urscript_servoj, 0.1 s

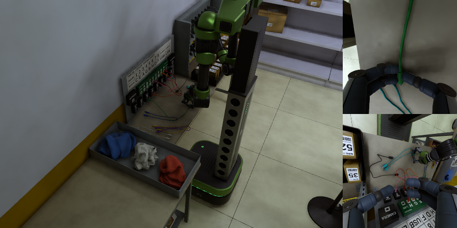R joints 39 -17 142 -1 -108 -137, 300 -322 314, 10 46 -88, -24 87 43, 22, tips 0 -20 129, 12 19 131, -12 19 131. L joints -63 -11 83 -40 -56 -92, 270 -47 -2, -3 -12 -99, 100 7 -4, 4, tips 0 11 126, 12 -10 129, -12 -9 130. Torso joints 760. Base. Camera -434 1564 1490, 35 -66 -67, -88 -48 1
servoj([0.6742, -0.2906, 2.4855, -0.0126, -1.8779, -2.3988]) # right
rq_move(210) # right
set_thumb([0.000, -0.020, 0.129]) # right
set_index([0.012, 0.019, 0.131]) # right
set_middle([-0.012, 0.019, 0.131]) # right
servoj([-1.0989, -0.2001, 1.4489, -0.6927, -0.9810, -1.6044]) # left
rq_move(247) # left
set_thumb([0.000, 0.011, 0.126]) # left
set_index([0.012, -0.010, 0.129]) # left
set_middle([-0.012, -0.009, 0.130]) # left
set_torso([0.760])
set_base([0.000, 0.000, 0.0000])

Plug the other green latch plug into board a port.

servoj([0.6744, -0.2900, 2.4860, -0.0125, -1.8789, -2.3988]) # right
rq_move(209) # right
set_middle([-0.012, 0.019, 0.130]) # right
servoj([-1.0998, -0.1997, 1.4536, -0.6873, -0.9865, -1.6087]) # left
rq_move(255) # left
set_thumb([0.000, 0.003, 0.122]) # left
set_index([0.012, -0.004, 0.126]) # left
set_middle([-0.012, -0.001, 0.126]) # left
set_base([0.000, 0.000, 0.0001])
